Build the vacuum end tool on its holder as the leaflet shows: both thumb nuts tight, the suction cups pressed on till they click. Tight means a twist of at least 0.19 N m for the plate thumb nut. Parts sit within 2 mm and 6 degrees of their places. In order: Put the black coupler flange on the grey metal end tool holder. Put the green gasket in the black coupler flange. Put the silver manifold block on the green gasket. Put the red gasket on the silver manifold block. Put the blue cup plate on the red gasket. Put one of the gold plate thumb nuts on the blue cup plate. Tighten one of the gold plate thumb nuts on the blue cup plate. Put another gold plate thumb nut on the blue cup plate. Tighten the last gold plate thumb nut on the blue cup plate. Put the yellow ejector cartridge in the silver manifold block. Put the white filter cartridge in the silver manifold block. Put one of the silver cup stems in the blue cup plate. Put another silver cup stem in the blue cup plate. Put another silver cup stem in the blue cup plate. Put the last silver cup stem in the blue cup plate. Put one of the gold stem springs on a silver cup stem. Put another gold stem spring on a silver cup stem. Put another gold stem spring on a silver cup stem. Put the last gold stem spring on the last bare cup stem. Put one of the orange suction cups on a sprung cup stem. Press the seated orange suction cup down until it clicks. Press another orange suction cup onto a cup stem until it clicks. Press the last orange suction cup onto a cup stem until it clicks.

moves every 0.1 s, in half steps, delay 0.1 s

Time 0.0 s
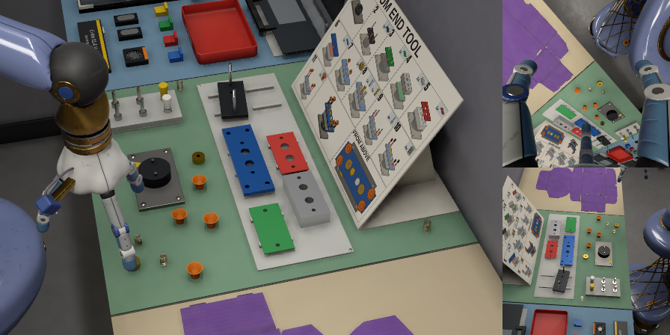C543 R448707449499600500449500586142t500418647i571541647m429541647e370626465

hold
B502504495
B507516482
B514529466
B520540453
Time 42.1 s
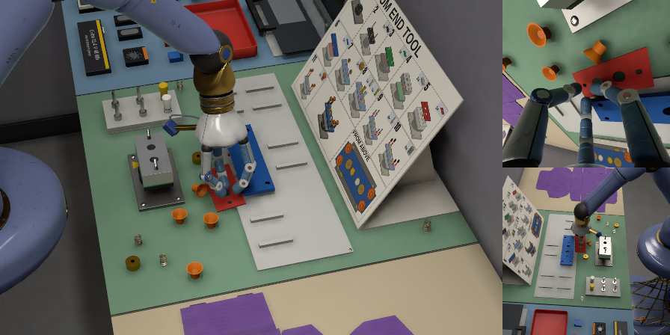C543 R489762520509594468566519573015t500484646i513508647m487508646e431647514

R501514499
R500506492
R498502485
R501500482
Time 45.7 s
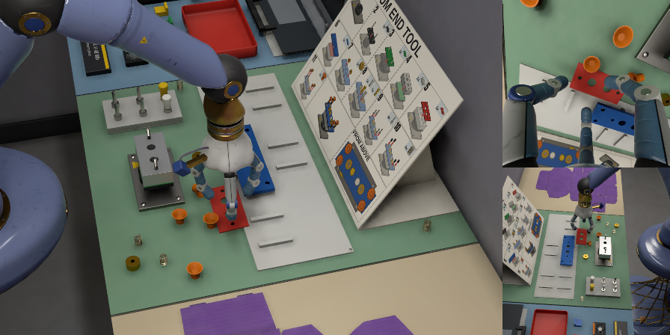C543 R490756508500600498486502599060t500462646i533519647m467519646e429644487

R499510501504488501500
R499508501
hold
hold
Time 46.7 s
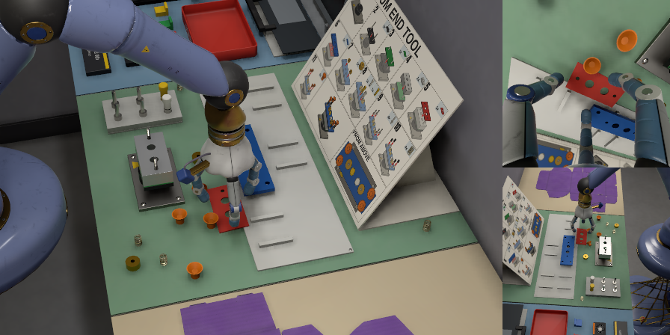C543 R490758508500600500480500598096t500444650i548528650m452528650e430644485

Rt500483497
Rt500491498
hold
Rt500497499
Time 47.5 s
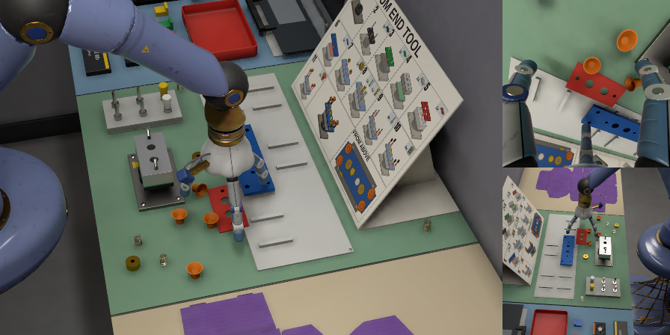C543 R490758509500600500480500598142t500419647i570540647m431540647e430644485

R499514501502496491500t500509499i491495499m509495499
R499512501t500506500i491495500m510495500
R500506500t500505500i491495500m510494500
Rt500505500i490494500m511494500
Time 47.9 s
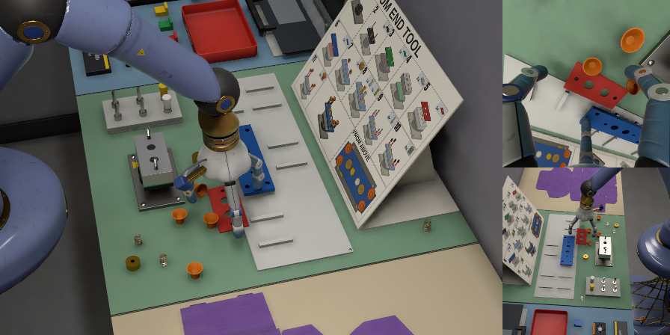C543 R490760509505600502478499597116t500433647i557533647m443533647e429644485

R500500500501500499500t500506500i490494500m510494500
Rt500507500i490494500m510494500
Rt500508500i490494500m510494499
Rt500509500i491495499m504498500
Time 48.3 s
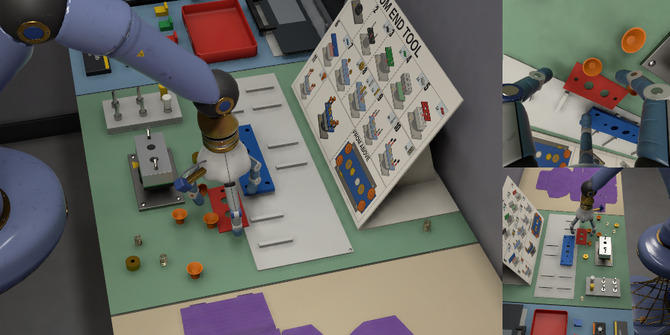C543 R490761509506600503478499597093t500440647i546526647m456526647e429644485

Rt500509500i496498500m504498499
Rt500509500i497498499
Rt500505499
Ri494497498m505497499
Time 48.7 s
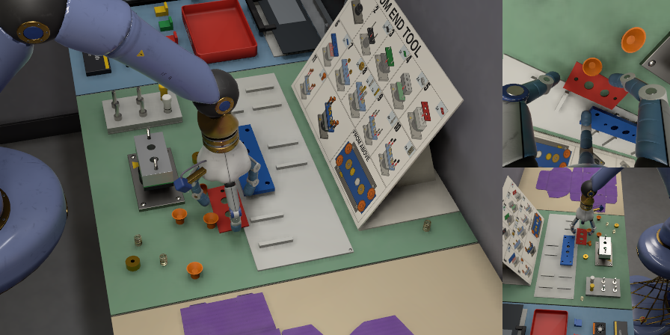C543 R490761509506600503478499597076t500451647i539522646m462522646e429644485

R500502500t500502500i498499497m502498498
R501510499499500499500t500505498
R501518499m500500498
R500518500t500502500i498499499m502499498
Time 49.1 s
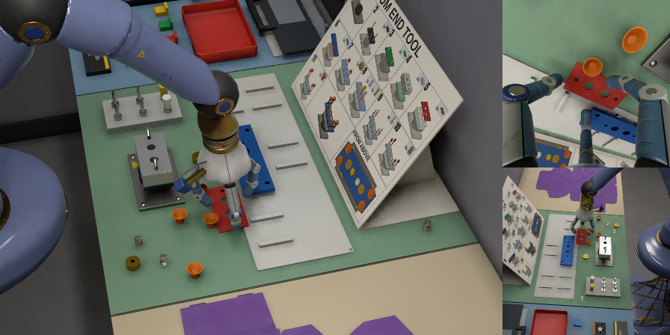C543 R490762509507600502478499597068t500455646i535520644m465520644e430644485

R500516500t500503501i494497499m506497498
R500514500t500501498i501500500m499501500
R500512500t500502496i500500497m500500497
R499510499t500499500i501500499m499501499
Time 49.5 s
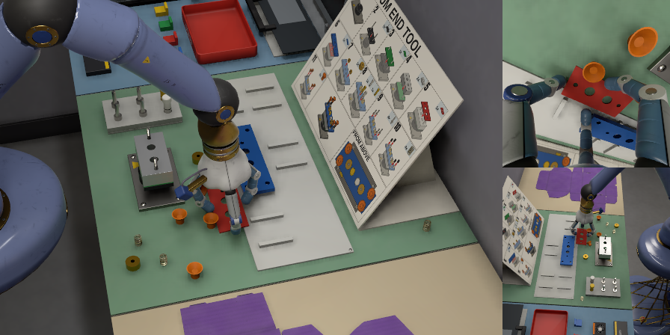C543 R490766509507600502478499597060t500460645i532519643m468518642e432646485

R499506499t500502501i496498498m504498498
R500502500t500503496i499499498m501499498
R501504501t500502498i498499499m503499499
R501506501t500503499i497499499m503498499
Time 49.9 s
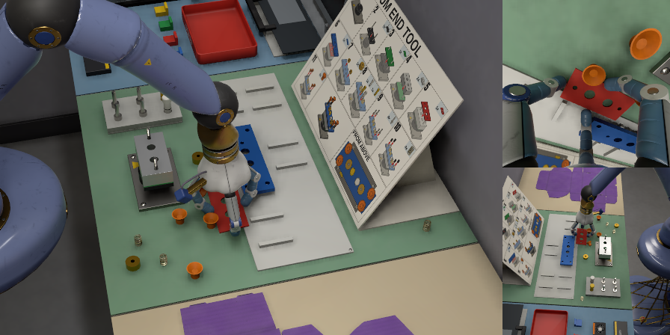C543 R490767509507600502478500597058t500461643i531518640m469518640e433647486

R500504500t500503499i496498498m504498498
Rt500503499
R500506500
Rt500503499m504498498
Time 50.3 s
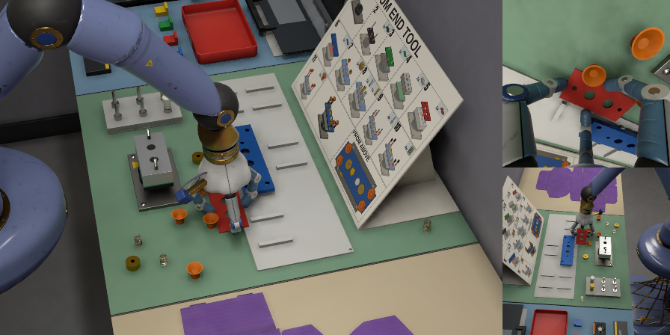C543 R490767509507600502478500597057t500463641i532518639m469517639e433647486

Rt500503499i495498498m505498498
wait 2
R501500501
R501498501
R500494500t500503499i495497498m505499498
R501490499
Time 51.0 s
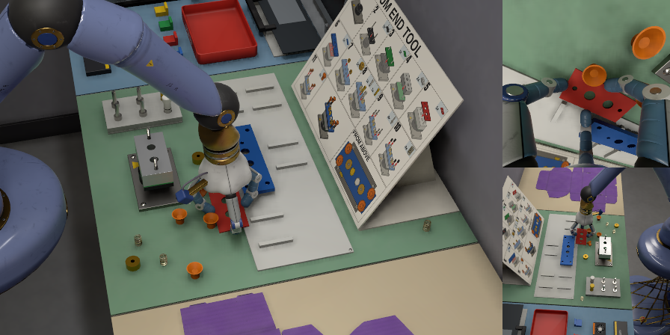C543 R490768509507600502478500597056t500463640i532518638m469517638e433647486

R504490498m505498498
R507490498
R506486500
R503484500
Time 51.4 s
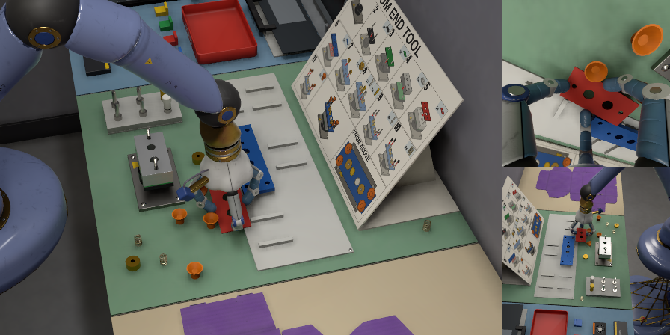C543 R491765509507600502478500597053t500466639i532516638m469516638e432646485

R500484500
R499486501
R499490501
R500496500
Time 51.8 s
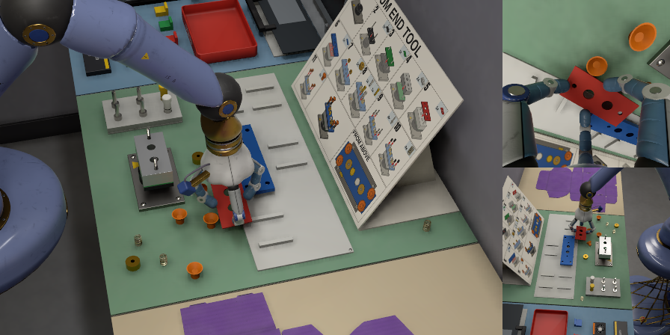C543 R491762509507600502478500597053t500466639i532516638m469516637e431645485

hold
hold
hold
hold
hold
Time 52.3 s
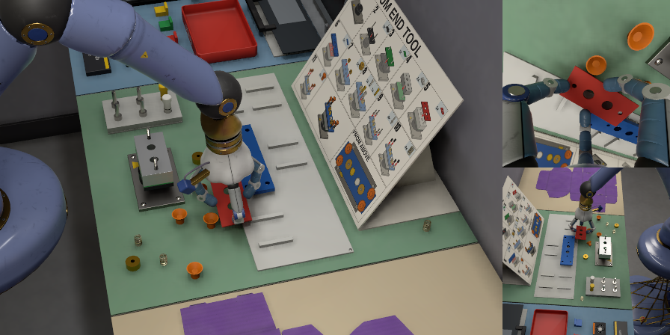C543 R491762509507600502478500597053t500466639i532516638m469516637e430645485

hold
hold
hold
hold
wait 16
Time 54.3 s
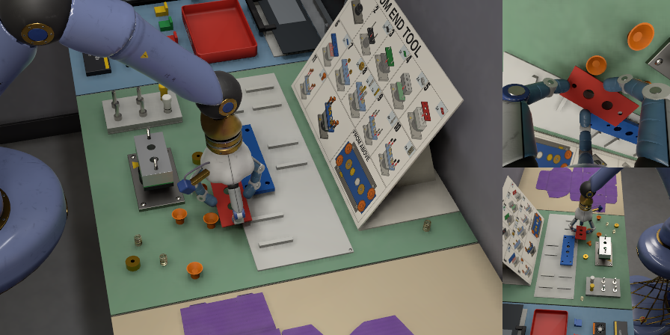C543 R491762509507600502478500597053t500466639i532516638m469516637e430645485

hold
hold
hold
hold
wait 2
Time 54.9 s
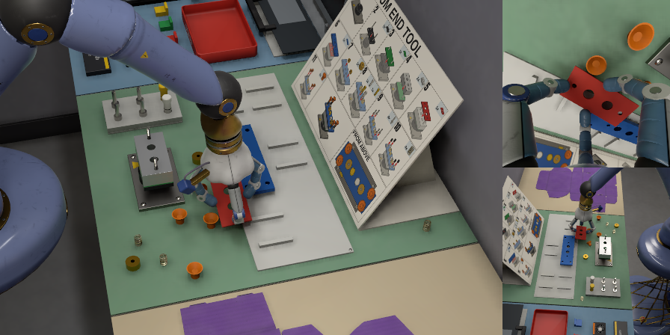C543 R491762509507600502478500597053t500466639i532516638m469516637e430645485

hold
hold
hold
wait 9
R497476503499500501500
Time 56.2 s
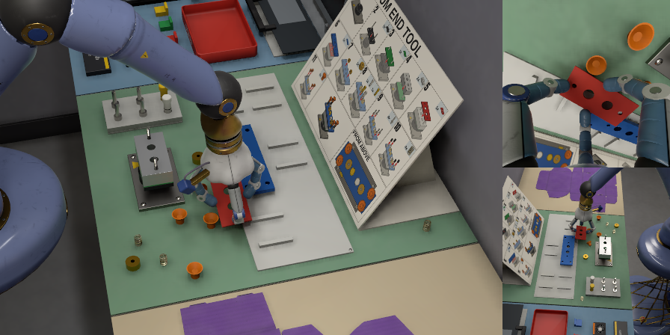C543 R491762509507600502478500597053t500466639i532516638m469516637e430645485

R490450507496500502500
R467434518492500503500
R445430534490500505500
R427434544487498505500
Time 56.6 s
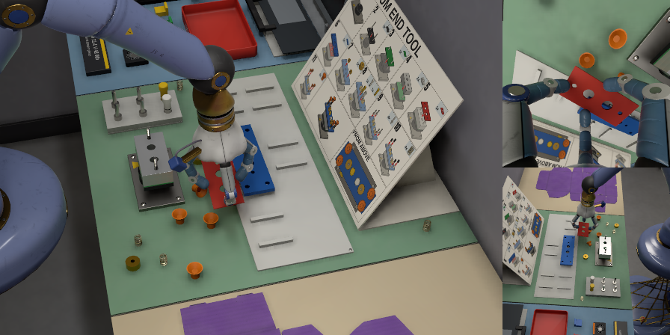C543 R486750512505600498478503597053t500466639i532516638m469516637e424640488

R416442548487498505500
R412456552489500506500
R414470552489500506500
R426484546489500506500
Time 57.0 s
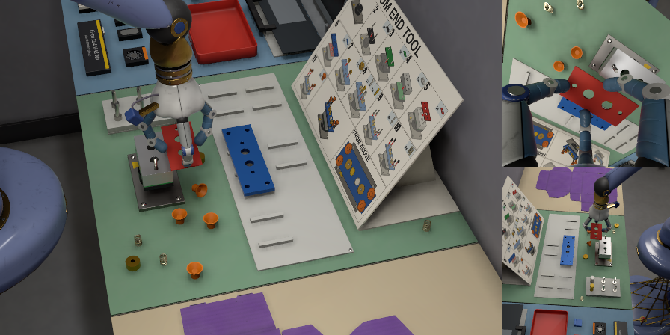C543 R468739522503599489477512597053t500466639i532516638m469516637e409631496

R438500535492500506500
R463520523
R486532509
R497522503
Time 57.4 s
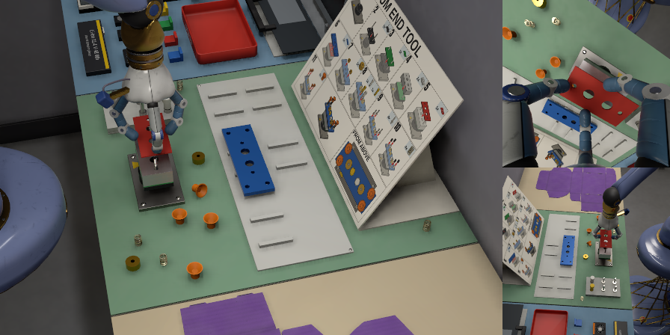C543 R457741529501599484477516596053t500466639i532516638m469516637e403630500

R499506501
hold
hold
hold
hold
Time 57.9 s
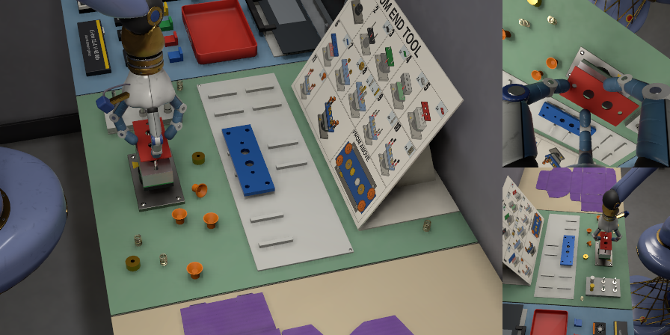C543 R457742529500599484477515596053t500466639i532516638m469516637e405630500

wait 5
R499506499
R499512499
R497512500e513504495
R497512500
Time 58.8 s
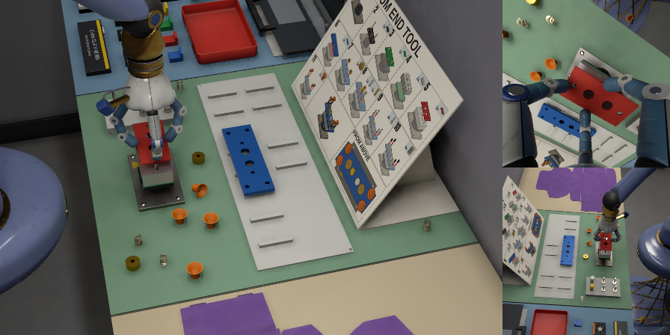C543 R456744529500599484476515596053t500466639i532516638m469516637e407631500

hold
hold
hold
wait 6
R501504501
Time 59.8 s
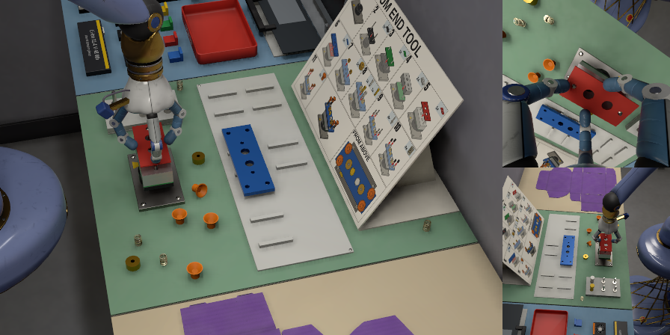C543 R456745529500599484477515596053t500466639i532516638m469516637e408631499

R501508501
R500518500
R500526497
R500520497
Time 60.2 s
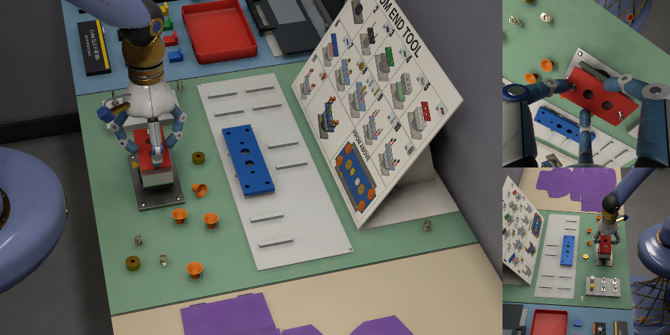C543 R456749529500599484477515596053t500466639i532516638m469516637e410632500

R500508500i495499499m504500499
Rt500496502i499502502m500502502
R499498501t500489505i507506506m492507506
Rt500484507i513509508m486509509
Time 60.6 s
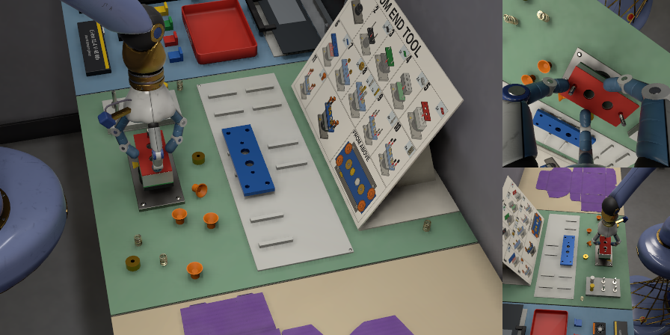C543 R456750529500599484477515596055t500464640i532517639m469517638e412633500

R500498500t500487505m485510508
Ri508505503m483511507
hold
Rt500498500m497502500
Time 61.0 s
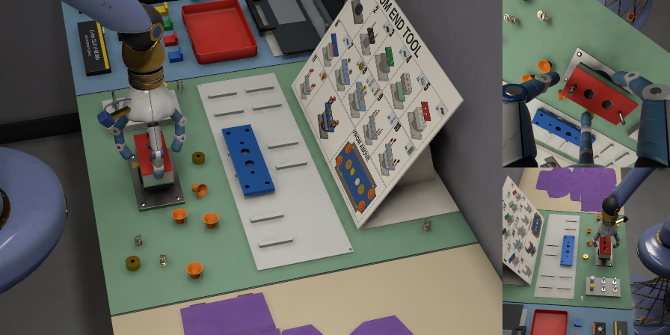C543 R456750529500599484477515596089t500449647i545526646m453527648e411632500

Rt500499500m502499499
hold
R500494500
R499484499
R500484500
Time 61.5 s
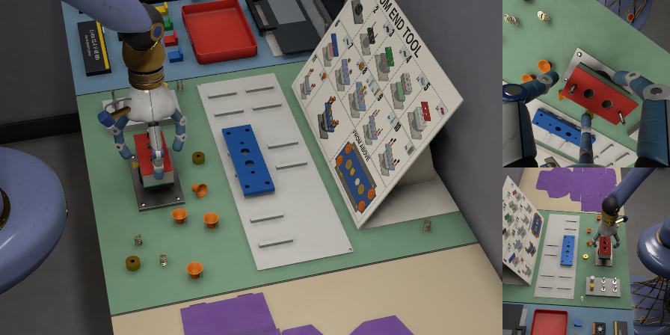C543 R456750529500599484476515596088t500448647i545526646m455526647e411632500

R500494500
R500500500
hold
hold
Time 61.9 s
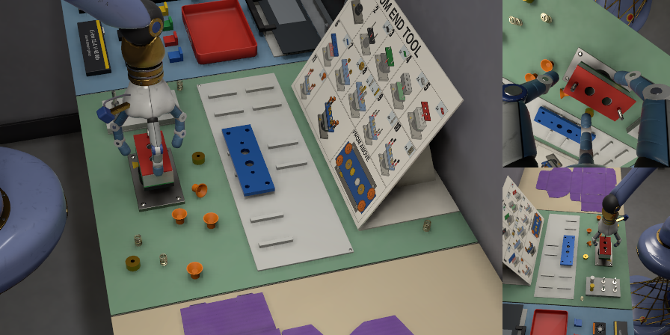C543 R456748529500599484477515596088t500448647i545526646m455526647e409632500

Rt500497501i502501501m498501501
Rt500489502i509505502m491505502
Rt500480502i518511502m482510502
Rt500477500i522513499m478513499
Rt500480498i517510498m483510498
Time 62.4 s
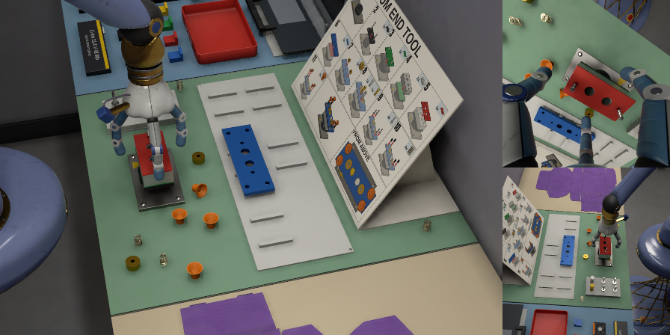C543 R456748529500599484477515596117t500433649i558533649m442533649e409632500

Rt500489498
Ri504502499
hold
Rt500502500i499499500m501500500
